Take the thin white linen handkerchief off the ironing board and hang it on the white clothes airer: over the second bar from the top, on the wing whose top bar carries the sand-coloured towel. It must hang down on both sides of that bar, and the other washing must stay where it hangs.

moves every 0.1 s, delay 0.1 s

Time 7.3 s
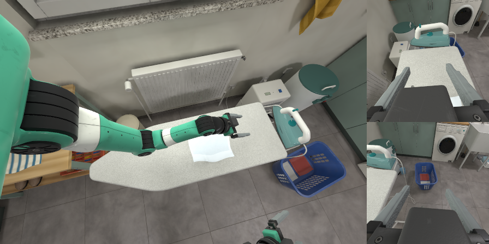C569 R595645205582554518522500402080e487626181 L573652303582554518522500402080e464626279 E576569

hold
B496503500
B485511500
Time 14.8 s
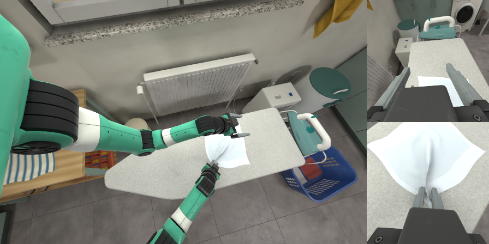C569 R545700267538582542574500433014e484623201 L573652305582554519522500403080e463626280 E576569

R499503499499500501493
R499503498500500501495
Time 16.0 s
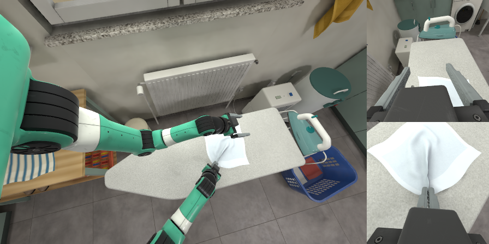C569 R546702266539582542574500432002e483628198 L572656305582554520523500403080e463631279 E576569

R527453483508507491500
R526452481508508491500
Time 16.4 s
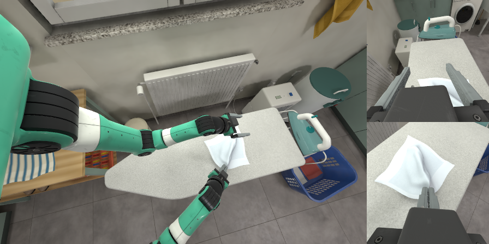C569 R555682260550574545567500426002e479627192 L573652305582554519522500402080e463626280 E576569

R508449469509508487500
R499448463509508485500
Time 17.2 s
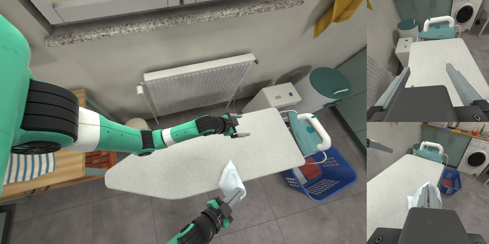C569 R554647235579542544550496414002e456630173 L573652305582554519522500402080e463626280 E576569

R488447456510509483500
R488447455509509483500
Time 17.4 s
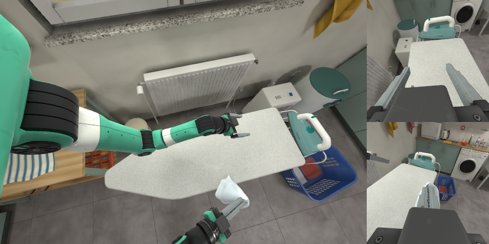C569 R552638227585532542546496411002e449628169 L573652305582554519522500402080e463626280 E576569

R488449457509508484500
R488451459508508484500
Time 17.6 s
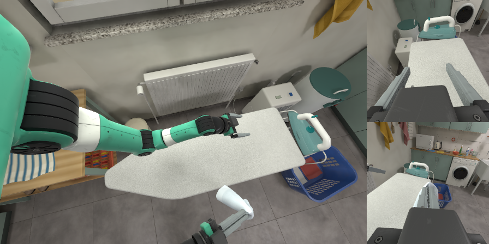C569 R550629220589521539541497409002e442626166 L573652305582554519522500402080e463626280 E576569

R490459465507507487500
R493468472505506489500
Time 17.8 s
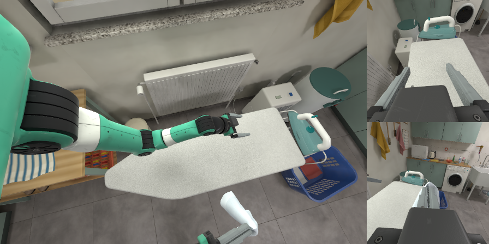C569 R547620213593511536537498407002e436624165 L573652305582554519522500402080e463626280 E576569

R496481483
hold
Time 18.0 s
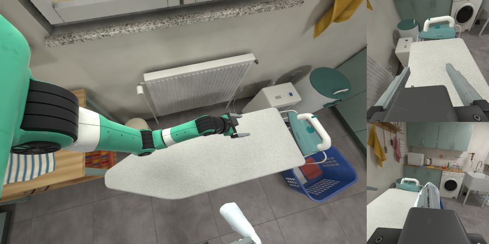C569 R545614208594504533533499406002e431622165 L573652305582554519522500402080e463626280 E576569

R500498497501501499500
hold
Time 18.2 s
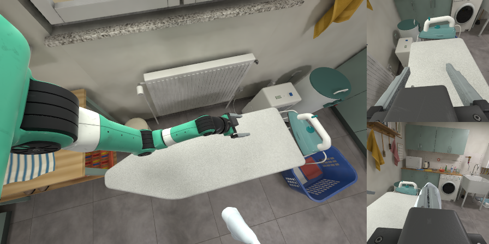C569 R545612206595501532532499405002e430622165 L573652305582554519522500403080e463626280 E576569

hold
hold
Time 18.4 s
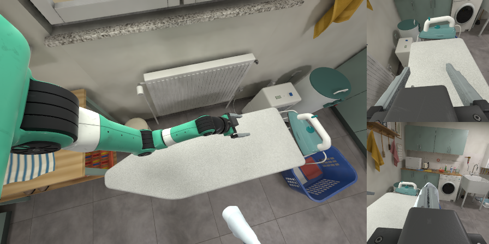C569 R545612205595501531531500405002e430622165 L573652305582554519522500403080e463626280 E576569

hold
hold
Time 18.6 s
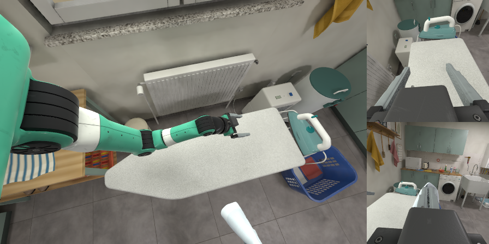C569 R545612205595501531531500405002e430622165 L573652305582554519522500403080e463626280 E576569

hold
hold
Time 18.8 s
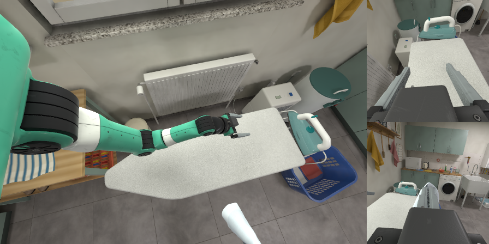C569 R545612205595501531531500405002e430622165 L573652305582554519522500403080e463626280 E576569

hold
hold
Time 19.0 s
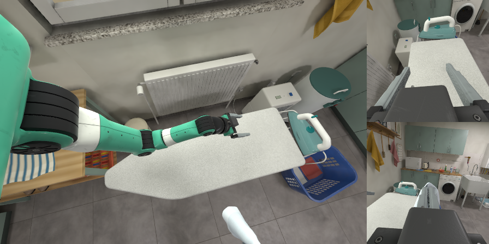C569 R545612205595501531531500405002e430622165 L573652305582554519522500403080e463626280 E576569

hold
E497500
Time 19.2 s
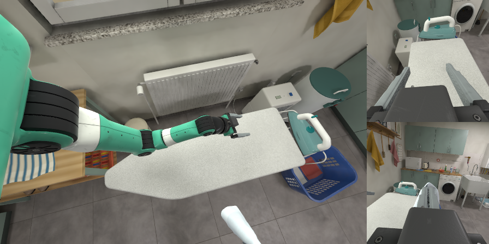C569 R545612205595501531531500405002e430622165 L573652305582554519522500403080e463626280 E576569

E487499
E468498
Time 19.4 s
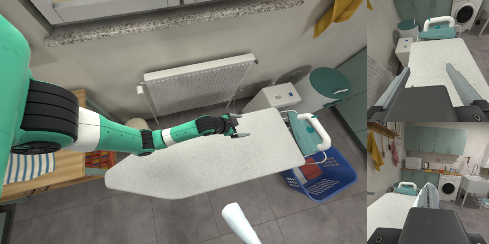C569 R545612205595501531531500405002e430622165 L573652305582554519522500403080e463626280 E576569

E445496
E420494
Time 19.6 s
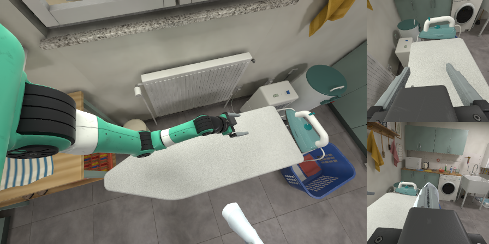C569 R546612207594501534534500406002e431622164 L571652307582554521525500403080e462626279 E574569

E396492
E374490
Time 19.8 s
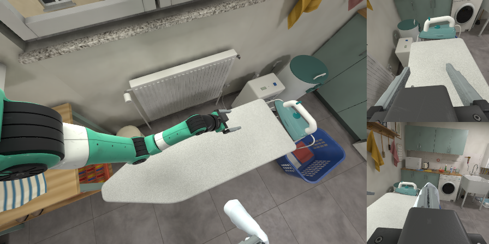C568 R550615210589501545545500411002e441624153 L563655312579554530536500407080e458629272 E566568

E355489
E339488
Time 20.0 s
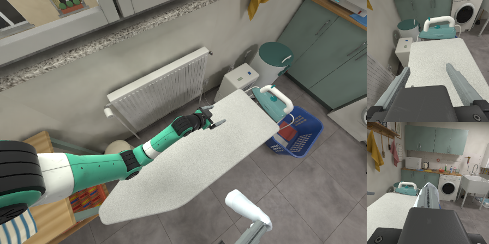C567 R551613224577501564564500423002e458623145 L540653327570554547556500417080e448627264 E552567

E326487
E317486
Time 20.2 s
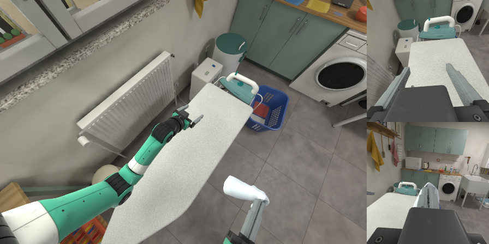C566 R557613239554501584584500446002e493623135 L515653334552554566579500439080e446627245 E534566

E311485
E309485
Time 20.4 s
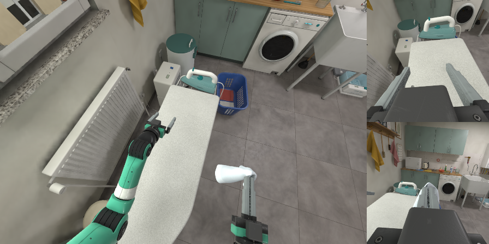C564 R550612264520501598598500480002e528622144 L478652337525554581596500471080e445627230 E512564

E311486
E317486
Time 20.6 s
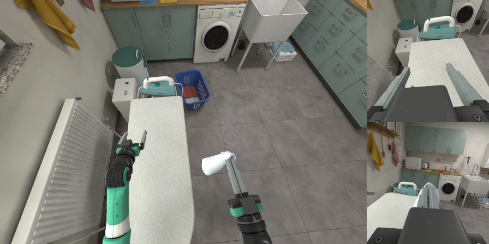C563 R533616273481501598598500519002e557626153 L437656314492554584600500509080e448630202 E489562

E327487
E341488
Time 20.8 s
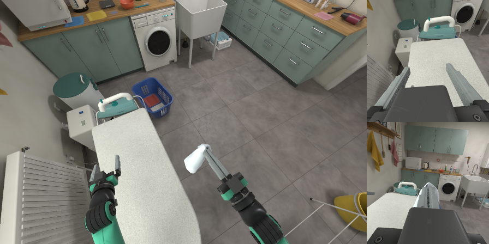C561 R520615282444501583583500556002e591625183 L417655281459554574587500549080e472629183 E467560

E357489
E377491
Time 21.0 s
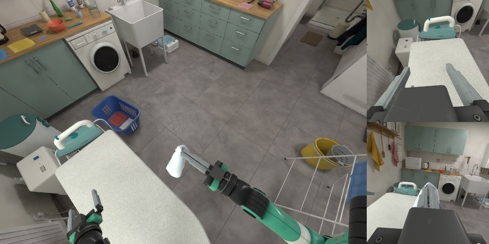C561 R497614280419501559559500581002e597624210 L400654244437554556566500575080e485629170 E447559

E399492
E423494
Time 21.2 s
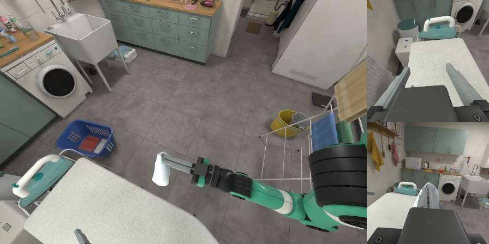C558 R480614283405501533533500595002e597624245 L398654221423554535541500591080e500628174 E431558

E448496
hold
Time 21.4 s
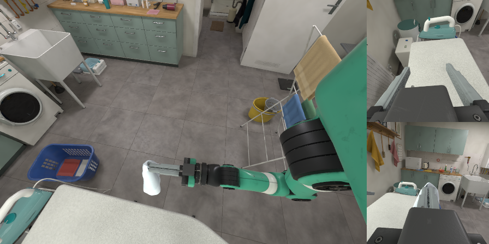C557 R473615283401501512512500599002e595624271 L406655205418554518521500598080e516629181 E420557

hold
hold
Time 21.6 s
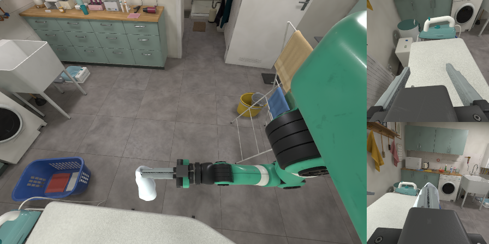C557 R468614279400501501501500600002e590623280 L410654193416554508510500600080e522628182 E415556

hold
hold
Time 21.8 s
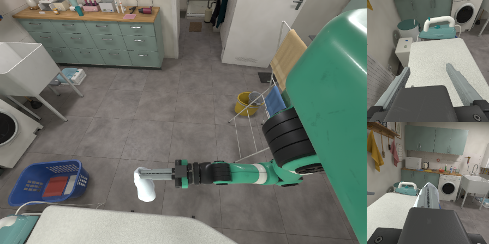C557 R467614278400501498498500600002e589623282 L411654191416554506507500600080e523628183 E414556

hold
hold
B499499500
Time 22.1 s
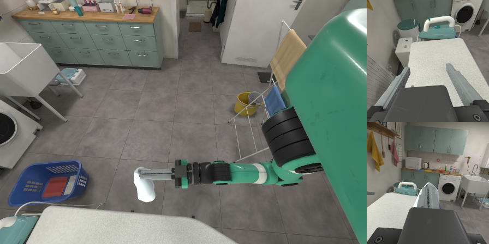C557 R467614278400501498498500600002e589623283 L411654191416554506507500600080e523628183 E414556

B496497498
B490495496
